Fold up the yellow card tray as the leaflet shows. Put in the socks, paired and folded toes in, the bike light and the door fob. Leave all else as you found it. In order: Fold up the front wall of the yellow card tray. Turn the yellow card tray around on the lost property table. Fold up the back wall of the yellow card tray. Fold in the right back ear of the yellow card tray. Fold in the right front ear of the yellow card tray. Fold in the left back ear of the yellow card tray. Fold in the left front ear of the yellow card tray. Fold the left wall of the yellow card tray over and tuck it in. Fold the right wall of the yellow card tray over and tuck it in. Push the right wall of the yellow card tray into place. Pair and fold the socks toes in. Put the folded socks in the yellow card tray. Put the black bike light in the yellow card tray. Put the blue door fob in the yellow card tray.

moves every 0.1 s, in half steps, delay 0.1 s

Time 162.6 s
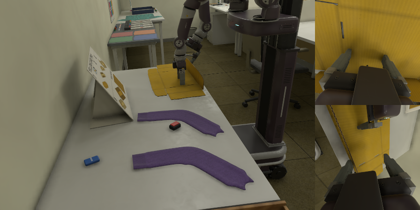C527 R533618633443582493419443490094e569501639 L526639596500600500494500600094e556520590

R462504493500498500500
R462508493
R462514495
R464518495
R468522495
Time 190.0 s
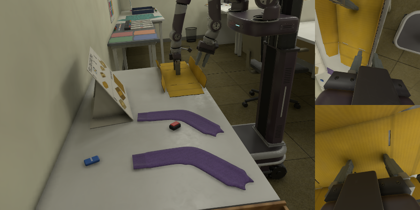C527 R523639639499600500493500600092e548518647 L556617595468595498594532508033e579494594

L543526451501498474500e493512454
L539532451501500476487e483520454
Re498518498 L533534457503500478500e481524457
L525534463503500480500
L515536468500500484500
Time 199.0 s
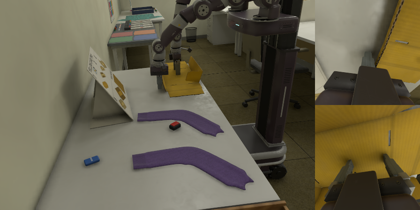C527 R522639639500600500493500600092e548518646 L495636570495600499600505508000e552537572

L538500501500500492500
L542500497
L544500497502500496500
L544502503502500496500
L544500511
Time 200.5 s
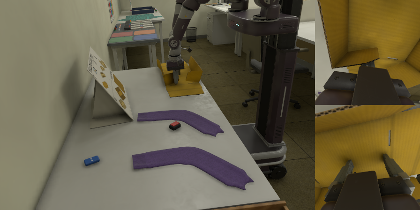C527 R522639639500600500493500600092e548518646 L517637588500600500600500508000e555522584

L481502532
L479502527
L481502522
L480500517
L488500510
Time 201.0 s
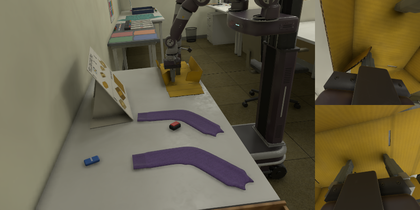C527 R522639639500600500493500600092e548518646 L513637595500600500600500508000e555525588

hold
hold
hold
hold
L514500496
L530498493
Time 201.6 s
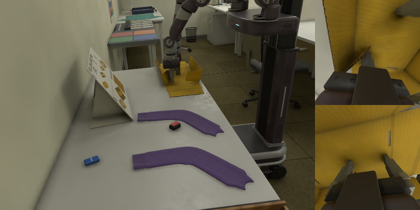C527 R522639639500600500493500600092e548518646 L513637595500600500600500508000e555524588

L540496495
L544496499
L552498507
R504520502 L556498513
R504502502500496500500 L544498513500494498500
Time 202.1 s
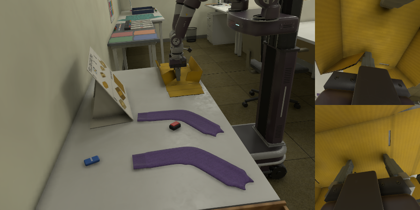C527 R522639639500600500493500600092e548518646 L525636595499600500600501508000e558517589

R502480502500494500492 L528498511500488498514
R502456504500494500500 L512498508500482498508
R504438506500492502494 L508498504500476500497
R508436508502492500500 L502496504500472500500
R508440510502492500491 L500498504500472500505
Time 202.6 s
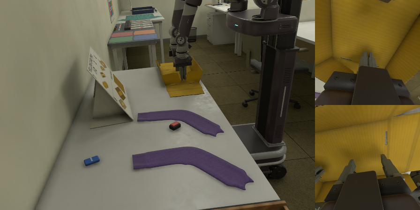C527 R523630640499600500487500599078e550507648 L529636597500600500597500523008e559515591

R506452510500486498500 L496498506500470500500
R506462510500480498490 L496500508500470500504
R510466516500474500500 L496498508500470500500
R515468522500472500489 L496498508500470500504
R519472529500468500500 L496496510500468500500
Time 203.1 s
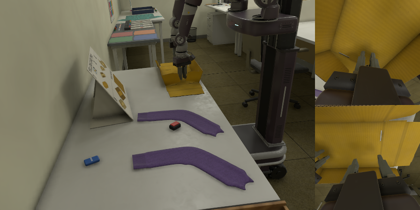C527 R525619643499600500471500596048e553497651 L528635599500600500587500549021e559516592

R523474533502466498488 L496498510500468500505
R525478535502466498500 L496498508500468500500
R525482535500466500491 L498498506500468500506
R527488535500466500500 L500500506500468500500
R529494535502464500495 L500500504500468500510
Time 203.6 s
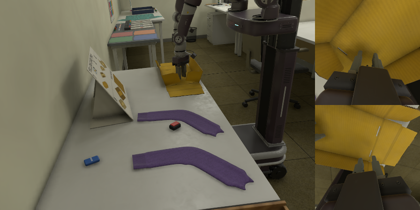C527 R531613652500600500441500580027e555490657 L527635601501600500567500574032e559516593

R529496533502464500500 L498500504500468502500
R529498529500464498495 L498500504500468502510
R531500529500464498500 L500502504500470500500
R535502531500464500495 L500502504500470500509
R537500531500464500500 L500502504500470500500
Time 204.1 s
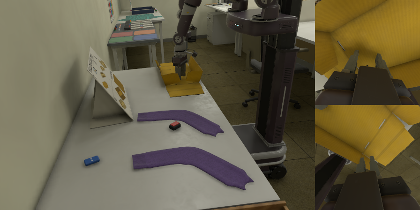C527 R538613660500600500419500559012e556488662 L526636602500600500546500589061e559517594

R539500529502464500497 L500502502500470500508
R541500529502464500500 L500502502500472500500
R539500527500464500500 L500502502500474500508
R537500523500466500500 L500502502500474502500
R537502521502466500492 L500502502500474502506
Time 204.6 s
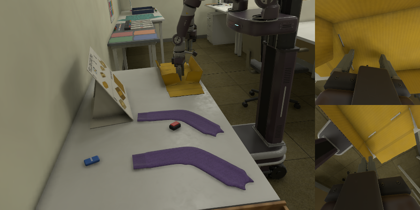C527 R548613667500600500405500530008e558487668 L526636603501600499521500598077e559518595

R538504519502468500500 L502502500502476500500
R540506517502468500500 L502502500502478500506
R540520515502470500500 L502502500500480500500
R540538513502472498500 L500502502500482500505
R530550509502478498500 L500502502500484500500
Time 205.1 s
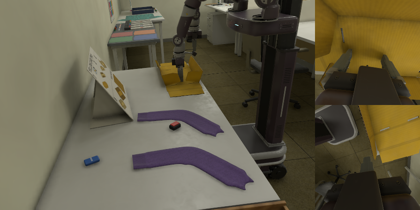C527 R558617672499600500400499501000e569492672 L526637604500600500500500600094e559520595

R518552504500486500500 L500502500500486500500
R508552500500494500500 L502500500500492500500
R504552498
R502548498
R504542500
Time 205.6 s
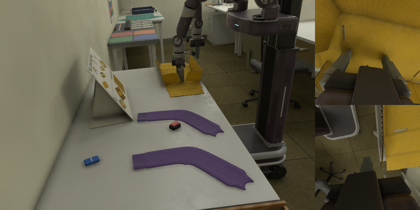C527 R561632673501600500400501492000e570506672 L525638604501600500492500600094e559520595

R502526500
hold
hold
hold
hold
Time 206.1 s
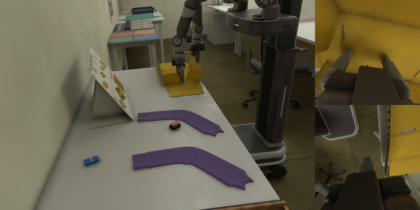C527 R561636673500600500400500492000e570510672 L525638604501600500492500600094e559520595

hold
L504498498
L506498498
hold
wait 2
L502502498
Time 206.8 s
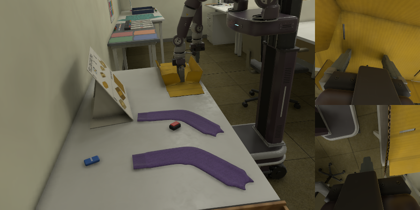C527 R561636673500600501400500492000e570510672 L526638604501600500492500600094e559520595

L502512498
L502518500
L502518500
L502520500
L502522500
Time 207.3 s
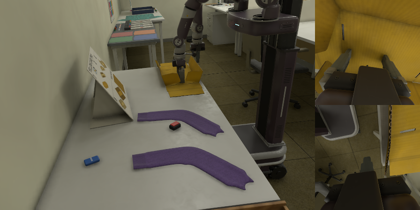C527 R561636673500600501400500492000e570510672 L526639604500600500493500600094e558522595

hold
L502524498
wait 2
R488500496
R478502491
R470500489
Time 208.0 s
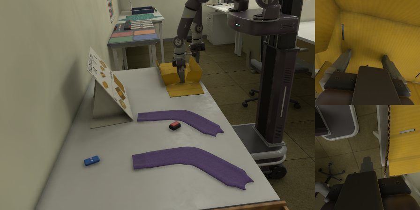C527 R559636672500600501400500492000e568510671 L526639604500600500493500600094e558522595

R464500491
R462500491498500500500
R460500493
R456500499
R452500505
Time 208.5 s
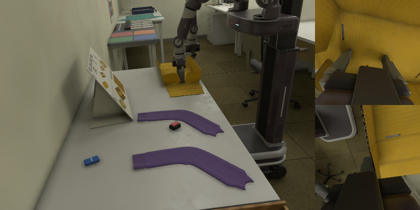C527 R550636671500600500400500492000e557510671 L526639604500600500493500600094e558522595

R452498503
R450498495
R454498489
R458500485
R462500483
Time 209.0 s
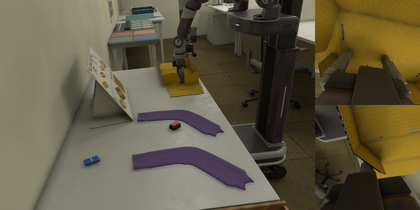C527 R539636670500600500400500492000e547510670 L526639604500600500493500600094e558522595

R467500475
R467498465
R471498457
R477500451
R489500452
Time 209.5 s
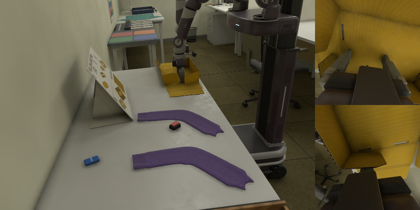C527 R532636661500600500400500492000e546511662 L526639604500600500493500600094e558522595

R497500452
R503500454
R509500458
R513500464
R517502468
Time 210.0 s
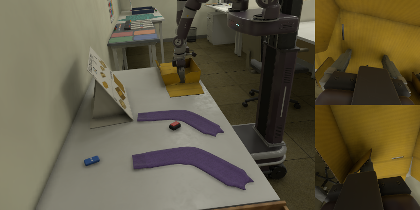C527 R533636650500600500400500492000e547511653 L526639604500600500493500600094e558522595

R519502474
R517500480
R510498488
hold
hold
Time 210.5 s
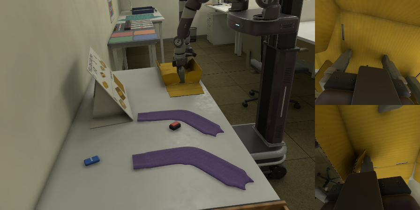C527 R537636646500600500400500492000e548510649 L526639604500600500493500600094e558522595

hold
hold
hold
hold
R496502498
hold
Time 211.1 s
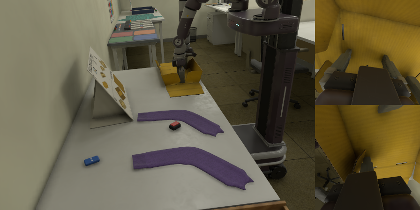C527 R537636646500600500400500492000e548511649 L526639604500600500493500600094e558522595

R496502500
R498502500
hold
R498500500
R490498510
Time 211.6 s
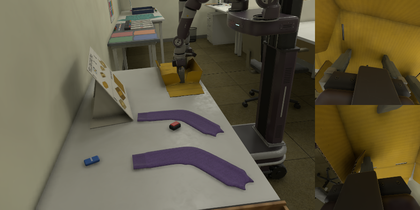C527 R536637646500600500400500492000e548511649 L526639604500600500493500600094e558522595

R481496524
R477494533
R477490537
R483480540
R491472544502500500500
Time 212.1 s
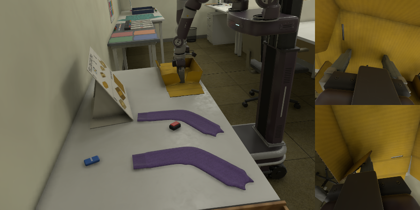C527 R532634654500600499400500492000e547509657 L526639604500600500493500600094e558522595

R499462544
R505456544
R507452540
R503452536
R479456529
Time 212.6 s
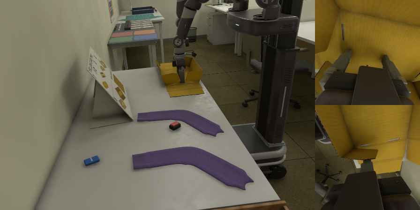C527 R533622665499600500400499492000e550498666 L526639604500600500493500600094e558522595

R453462523
R432472514
R420480508
R416488502500500500500
R418494500500500504500
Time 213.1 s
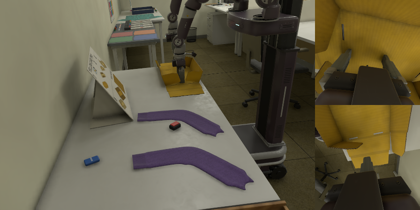C527 R516615669500600500400500492000e550497669 L526639604500600500493500600094e558522595

R420500498500500506500
R418500498500500506500
R418502496500500506500
R420504494500500508500
R428508490
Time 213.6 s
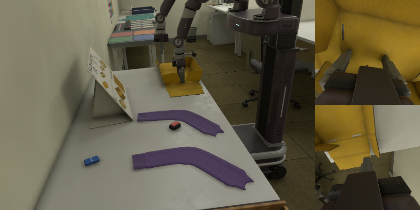C527 R496615669496600500400496492000e546508669 L526639604500600500493500600094e558522595

R432514488500500506500
R442530489
R452544489
R470550491
R486550494
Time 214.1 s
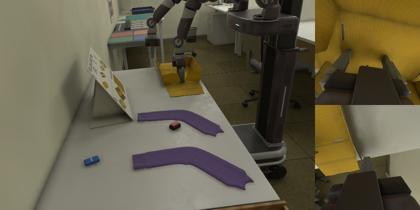C527 R482623667494600500401494492000e543527668 L526639604500600500493500600094e558521595

R498550496
R500550496
R500548496
R500544496
R500528498
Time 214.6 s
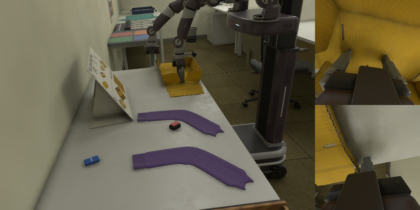C527 R482635667493600500401493492000e544540668 L526639604500600500493500600094e558522595

R498512498
hold
hold
R508500494500500498500
R520498491500500496500
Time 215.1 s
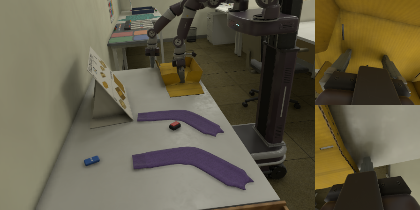C527 R484637666494600500401494492000e544541668 L526639604500600500493500600094e558522595

R528498493500502496500
R530500497500502494500
R532500503500500494500
R536500507500500494500
R540502511500500494500
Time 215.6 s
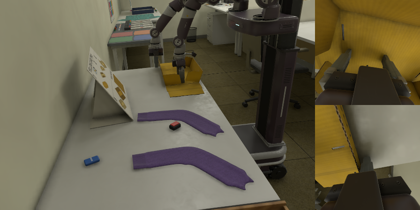C527 R491636666497600500400497493000e543532667 L526639604500600500493500600094e558522595

R540502511500500494500
R544502507
R546500501
R546500493
R542498483
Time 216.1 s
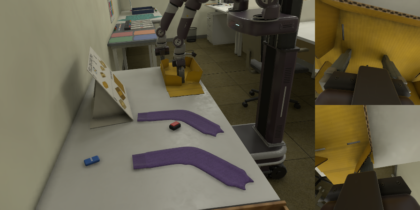C527 R503637667499600500400499493000e543523668 L526639604500600500493500600094e558522595

R539498473
R535498467
R529500461
R521500459
R515500456
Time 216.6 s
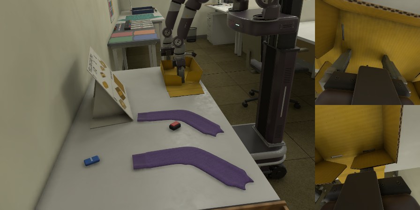C527 R511636658500600500400500493000e545518662 L526639604500600500493500600094e558522595

R509500458
R503500460
R497500460
R491500464
R487502468
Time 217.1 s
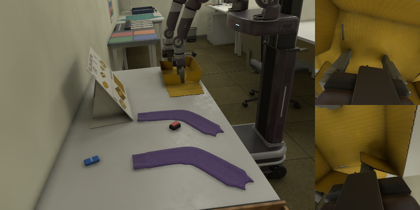C527 R512636648500600500400500493000e546519654 L526639604500600500493500600094e558522595

R485502474
R485500480
R490500488
hold
hold
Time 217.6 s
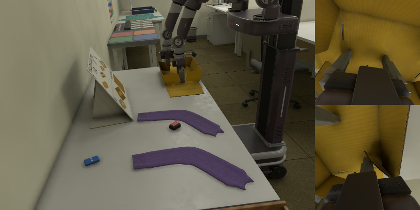C527 R509636644500600500400500493000e546521652 L526639604500600500493500600094e558522595

R498500500
hold
hold
R506500516
R513496532
R513492540
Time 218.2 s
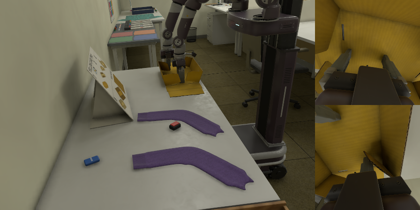C527 R511636647500600500400500493000e546519654 L526639604500600500493500600094e558522595

R509486542
R501476544
R495466544
R487458542500508498500
R481456538500518498500
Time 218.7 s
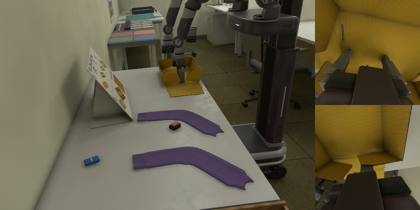C527 R511628658500600499400500495000e546511662 L526639604500600500493500600094e558522595

R479462533500526498500
R481474532500528498500
R483486530496530498500
R491496530494530496500
R499500530492530494500
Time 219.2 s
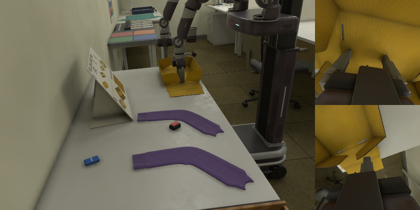C527 R507622667501600496402502520000e546508669 L526639604500600500493500600094e558522595

R501500528490530494500
R505500528490532494500
R509502528490532494500
R513500528490532494500
R513500528490534496500
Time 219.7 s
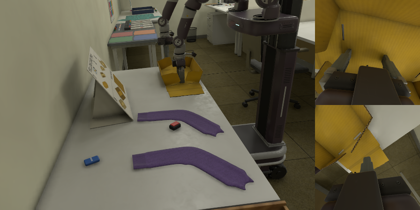C527 R509622675504599486412510546000e546509678 L526639604500600500493500600094e558522595

R513500528492534496500
R515500528490534494500
R513498526490532494500
R511500526490532494500
R511500528490532492500
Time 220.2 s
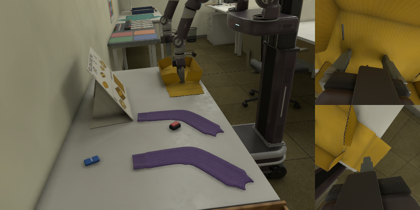C527 R513622682503597477430519569000e548508687 L526639604500600500493500600094e558522595

R511502528490532490500
R509508530490530488500
R509514534488528488500
R507516536488528488500
R507520536490528488500
